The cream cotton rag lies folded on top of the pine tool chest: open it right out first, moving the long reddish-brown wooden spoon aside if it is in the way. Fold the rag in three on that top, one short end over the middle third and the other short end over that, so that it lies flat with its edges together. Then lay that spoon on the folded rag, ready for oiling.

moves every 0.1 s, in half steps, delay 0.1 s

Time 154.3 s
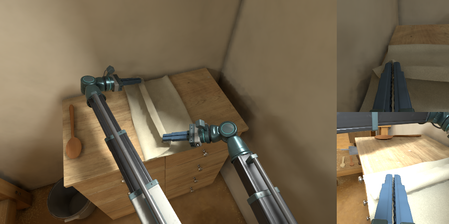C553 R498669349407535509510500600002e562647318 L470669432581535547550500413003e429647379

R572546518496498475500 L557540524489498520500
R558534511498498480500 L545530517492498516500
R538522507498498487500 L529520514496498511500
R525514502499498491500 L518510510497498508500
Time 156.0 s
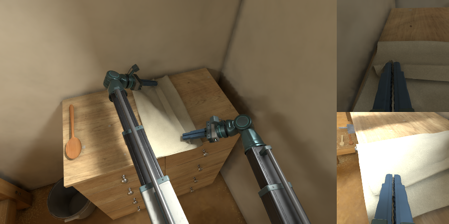C553 R517679355414550508509500600002e575647325 L488679437575550543550500414008e450647386

hold
hold
hold
L499492497501500498500
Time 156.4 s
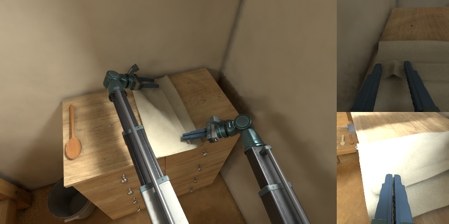C553 R517679355414550508509500600002e575647325 L487679438575550544551500414040e450647386

L489476494505500491500
L480460485510500484496
L473452455513500481500
L473452425512500483487
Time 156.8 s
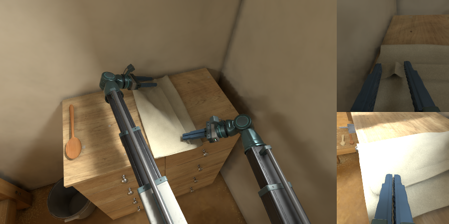C553 R517679355414550508509500600002e575647325 L484674436578542546551500414040e446647384

L485462402509500486500
L497476391505502491495
L508488389
L513494388501500498496
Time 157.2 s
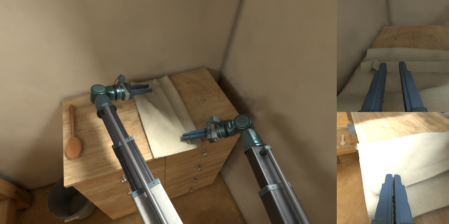C553 R517679355414550508509500600002e575647325 L481669415581533548550500414022e442647365

L518496390500500500500
L523498389500500500497
L528500393499500502500
L532500393
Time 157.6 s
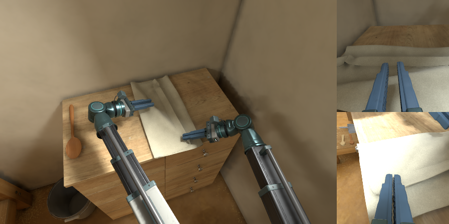C553 R517679355414550508509500600002e575647325 L485669392581533548551500414015e447647343

L535500391499502502500
L534506393497502503500
L532524399492502510500
L531540407489500520500
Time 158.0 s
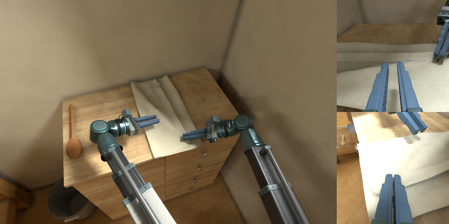C553 R517679355414550508509500600002e575647325 L492670370580536547551500414015e455647322

R501500498501500498500 L525544426489500521500
R503504499499500496500 L518538447489500520500
R503508499499500496500 L509530473491502514500
R503508499499500496500 L503520491492502510500
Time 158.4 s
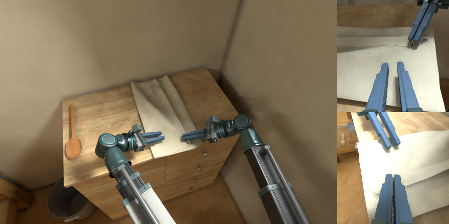C553 R517680355415552507509500600002e575647325 L497679356574550544551501414015e464647308

R501506498499500496500 L501514498496500507500
L501508498498500506500
hold
hold
